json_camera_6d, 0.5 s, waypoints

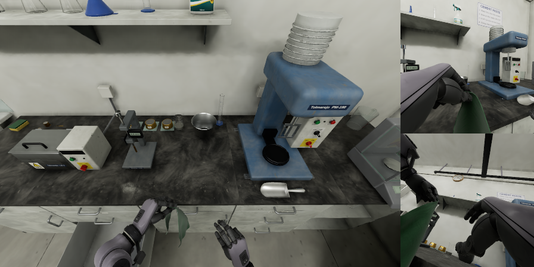R 70 381 614, -57 -42 71, 0 -86 -51, 55, tips 15 12 124, 24 81 125, 5 82 125, -11 40 66, -27 38 59. L -104 278 587, 71 15 68, 0 97 -22, 0, tips 13 -46 124, 21 -52 126, 5 -53 126, -12 -43 55, -28 -40 51. Base. Head 0 46. Camera 1625, 0 -70 -72
{"right": {"position": [0.070, 0.381, 0.614], "rotation": [-0.824, 0.291, -0.487, -0.004, -0.861, -0.508], "gripper": 0.055, "thumb": [0.015, 0.012, 0.124], "index": [0.024, 0.081, 0.125], "middle": [0.005, 0.082, 0.125], "ring": [-0.011, 0.040, 0.066], "little": [-0.027, 0.038, 0.059]}, "left": {"position": [-0.104, 0.278, 0.587], "rotation": [0.699, -0.162, -0.696, 0.004, 0.975, -0.224], "gripper": 0.000, "thumb": [0.013, -0.046, 0.124], "index": [0.021, -0.052, 0.126], "middle": [0.005, -0.053, 0.126], "ring": [-0.012, -0.043, 0.055], "little": [-0.028, -0.040, 0.051]}, "base": [0.000, 0.000, 0.000], "head": [0.001, 0.799]}

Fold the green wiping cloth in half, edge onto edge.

{"right": {"position": [0.070, 0.381, 0.613], "rotation": [-0.824, 0.291, -0.487, -0.004, -0.861, -0.508], "gripper": 0.055, "thumb": [0.015, 0.012, 0.124], "index": [0.024, 0.081, 0.125], "middle": [0.005, 0.082, 0.125], "ring": [-0.012, 0.040, 0.066], "little": [-0.027, 0.038, 0.059]}, "left": {"position": [-0.104, 0.278, 0.587], "rotation": [0.700, -0.164, -0.695, 0.005, 0.974, -0.224], "gripper": 0.000, "thumb": [0.022, -0.089, 0.097], "index": [0.019, -0.025, 0.112], "middle": [0.005, -0.031, 0.111], "ring": [-0.012, -0.043, 0.056], "little": [-0.027, -0.040, 0.051]}, "base": [0.000, 0.000, 0.000], "head": [0.002, 0.800]}
